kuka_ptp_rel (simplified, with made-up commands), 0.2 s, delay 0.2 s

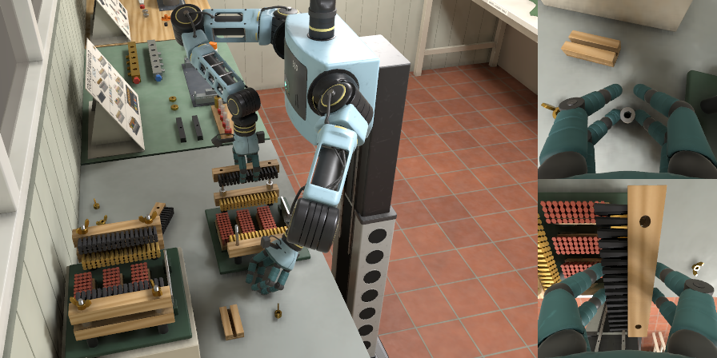R joints 94 23 -118 136 -107 69 25, 238 -55 161, 0 -1 -100, 0 -100 1, 51, tips 19 -32 130, 19 35 131, -19 35 131, -19 -32 131. L joints 53 53 -137 125 -22 -88 -134, 280 252 28, 68 18 -71, 26 -97 0, 12, tips 19 15 130, 19 -14 130, -19 -15 131, -19 17 130. Torso joints 866. Base. Camera 491 1267 1115, -19 -79 -59, -97 24 -1

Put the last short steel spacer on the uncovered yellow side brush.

R: PTP_REL {A1 -0.80, A2 -0.30, A3 -0.86, A4 -0.62, A5 -1.23, A6 -0.43, A7 0.15}
R: GRIP(36.4)
L: PTP_REL {A1 0.35, A2 0.41, A3 -0.10, A4 0.83, A5 0.00, A6 -0.27, A7 -0.37}
L: GRIP(0.0)
L: SET_thumb({thumb_x 0.0, thumb_y -9.8, thumb_z -5.2})
L: SET_index({index_x 0.0, index_y 13.9, index_z -7.5})
L: SET_middle({middle_x 0.0, middle_y 14.2, middle_z -7.7})
L: SET_ring({ring_x 0.0, ring_y -14.3, ring_z -7.5})
